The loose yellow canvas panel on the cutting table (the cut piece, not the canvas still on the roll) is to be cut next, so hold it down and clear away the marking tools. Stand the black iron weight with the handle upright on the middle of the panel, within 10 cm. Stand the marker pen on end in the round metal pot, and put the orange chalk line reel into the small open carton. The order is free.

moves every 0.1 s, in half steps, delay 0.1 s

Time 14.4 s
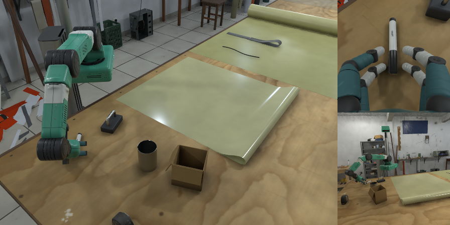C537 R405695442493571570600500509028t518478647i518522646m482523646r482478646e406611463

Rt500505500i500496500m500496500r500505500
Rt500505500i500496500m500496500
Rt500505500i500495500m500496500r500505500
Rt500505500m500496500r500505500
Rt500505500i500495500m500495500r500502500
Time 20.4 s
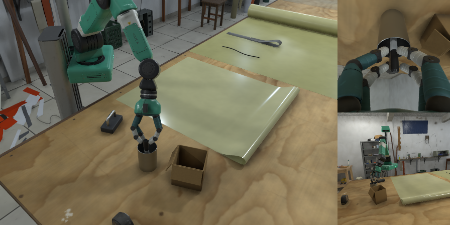C537 R478669429495586450599497485025t518479646i518520646m482523646r482478646e447562503

Rm500501500r500499500
hold
hold
hold
R501488502
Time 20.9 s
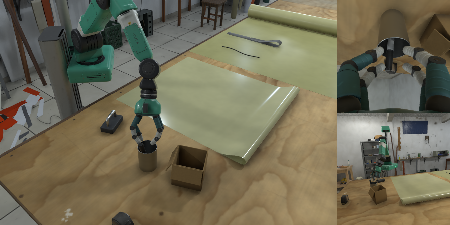C537 R478669429495586450599497485034t518475646i518525647m482525647r482475647e447562503

R503474505
R503448512
R501432520503500501500
R488430535505502502500
R472444549512504503500
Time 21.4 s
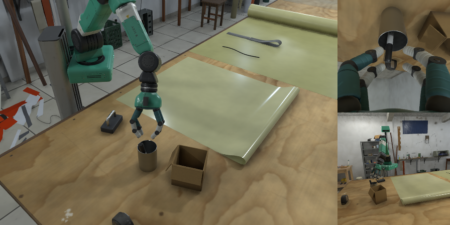C537 R479659432495587450599497485034t518475646i518525647m482525647r482475647e444555508

R451478568520506506500
R436506579527508509500
R421526595532512511500
R418530601534512510500
R413530606535514512500
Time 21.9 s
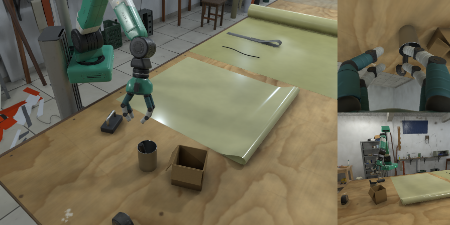C537 R465657450487594467598506479034t518475646i518525647m482525647r482475647e437547515

R414532603535512512500
R416532602536512514500
R420528601534512515500
R421526595531512514500
R429526587528512513500
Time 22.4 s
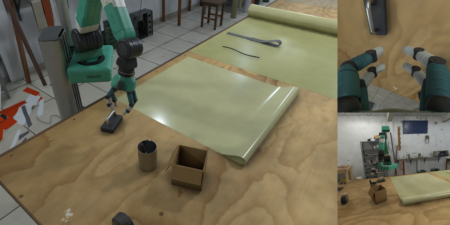C537 R446664475476597495594522473034t518475646i518525647m482525647r482475647e432544516

R446522564522508509500
R465514543516506506500
R484506523
hold
hold
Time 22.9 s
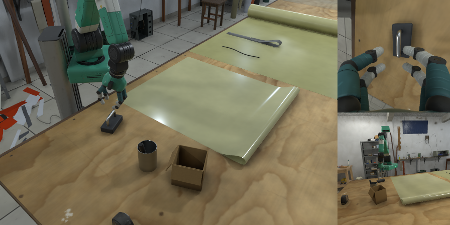C537 R436668487471595509591531472034t518475646i518525647m482525647r482475647e431544516

hold
hold
hold
R498514501
R496530500
